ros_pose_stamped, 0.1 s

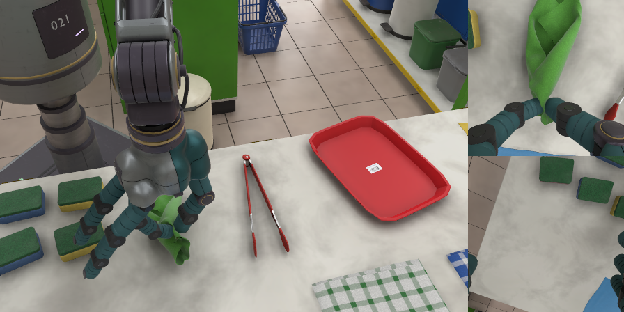R 522 -663 276, 0 0 -100, 34 94 0, 202, tips 0 -119 232, 37 116 235, 0 116 235, -37 116 235. L 751 -308 101, 1 0 -100, 52 85 1, 0, tips 0 13 232, 37 -164 206, 0 -15 235, -37 -164 206. Camera 1102 -658 797, -37 58 -72, 85 53 0
right_pose: {position: {x: 0.5224, y: -0.6633, z: 0.2760}, orientation: {x: -0.172, y: -0.985, z: -0.002, w: 0.000}}
right_gripper: {position: 0.2017}
right_thumb: {thumb_x: 0.0000, thumb_y: -0.1191, thumb_z: 0.2320}
right_index: {index_x: 0.0368, index_y: 0.1164, index_z: 0.2347}
right_middle: {middle_x: 0.0000, middle_y: 0.1164, middle_z: 0.2347}
right_ring: {ring_x: -0.0368, ring_y: 0.1164, ring_z: 0.2347}
left_pose: {position: {x: 0.7507, y: -0.3080, z: 0.1008}, orientation: {x: 0.270, y: 0.963, z: 0.002, w: 0.004}}
left_gripper: {position: 0.0000}
left_thumb: {thumb_x: 0.0000, thumb_y: 0.0126, thumb_z: 0.2325}
left_index: {index_x: 0.0368, index_y: -0.1638, index_z: 0.2060}
left_middle: {middle_x: 0.0000, middle_y: -0.0149, middle_z: 0.2348}
left_ring: {ring_x: -0.0368, ring_y: -0.1636, ring_z: 0.2061}

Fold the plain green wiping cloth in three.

right_pose: {position: {x: 0.5221, y: -0.6632, z: 0.2762}, orientation: {x: -0.172, y: -0.985, z: -0.001, w: 0.000}}
right_thumb: {thumb_x: 0.0000, thumb_y: -0.1190, thumb_z: 0.2321}
right_index: {index_x: 0.0368, index_y: 0.1163, index_z: 0.2347}
right_middle: {middle_x: 0.0000, middle_y: 0.1163, middle_z: 0.2347}
right_ring: {ring_x: -0.0368, ring_y: 0.1163, ring_z: 0.2347}
left_pose: {position: {x: 0.7426, y: -0.3019, z: 0.1268}, orientation: {x: 0.271, y: 0.962, z: 0.002, w: 0.002}}
left_thumb: {thumb_x: 0.0000, thumb_y: -0.0131, thumb_z: 0.2189}
left_index: {index_x: 0.0369, index_y: -0.1643, index_z: 0.2060}
left_middle: {middle_x: 0.0000, middle_y: 0.0247, middle_z: 0.2141}
left_ring: {ring_x: -0.0369, ring_y: -0.1635, ring_z: 0.2057}
